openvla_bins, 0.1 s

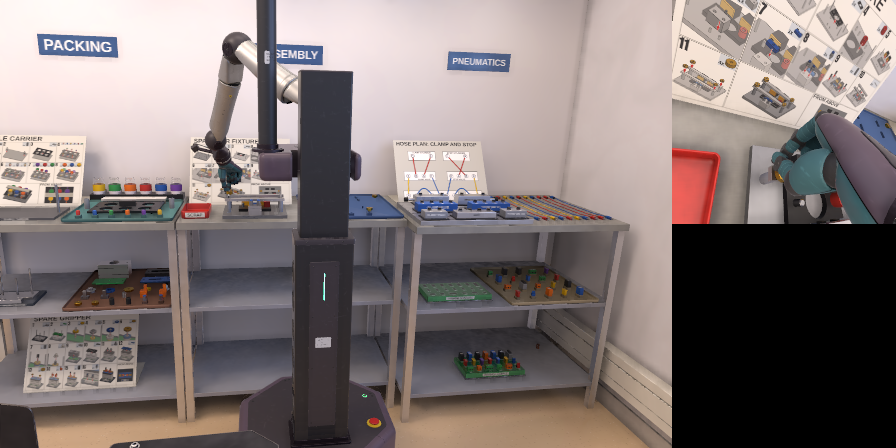R -424 -130 1982, -4 97 26, 27 -24 93, 0, tips 25 52 117, 17 56 124, 7 45 62, -10 43 56, -22 42 51. Base. Camera 472, 3 -97 -25

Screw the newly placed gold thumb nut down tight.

128 127 128 128 128 128 0 126 111 134 125 146 136 127 126 132 128 128 129 129 128 129 128 128 128
